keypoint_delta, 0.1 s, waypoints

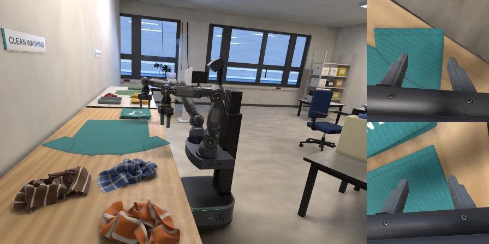R -303 391 1720, 0 100 0, 99 0 -10, 59. L -92 390 1268, 0 100 0, 62 0 -78, 59. Base. Camera 1318, 2 28 96, 100 -7 0

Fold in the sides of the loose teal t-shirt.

R497519497503499494494500506 L498519495499499504499499491 B500500500
